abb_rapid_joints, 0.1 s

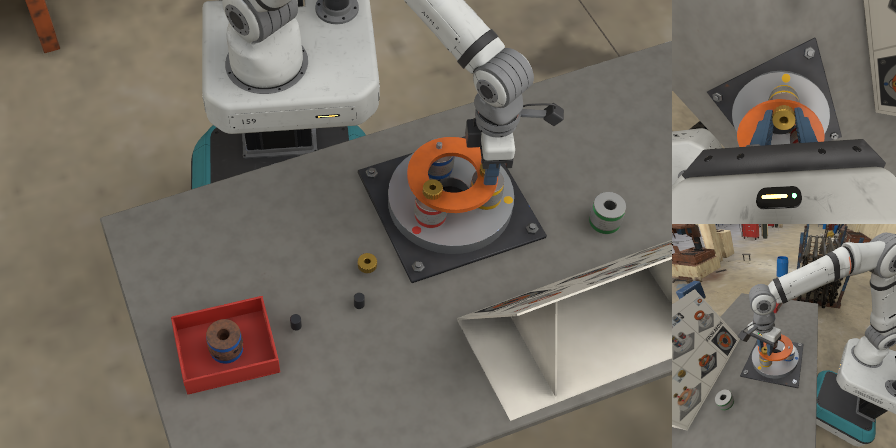R joints -41 26 87 0 67 133, 488 368 107, 0 0 -100, 100 -4 0, 30. Torso joints 354. Camera 1563 77 1559, -56 2 -83, 7 100 -2
MoveAbsJ [-40.8,25.9,87.0,-0.2,67.1,133.1], vmax, fine, tool0;
g_MoveTo 29.5;
Set_torso [353.5];

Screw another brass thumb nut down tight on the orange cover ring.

MoveAbsJ [-40.9,25.6,87.2,-0.2,66.9,154.7], vmax, fine, tool0;
g_MoveTo 0.0;
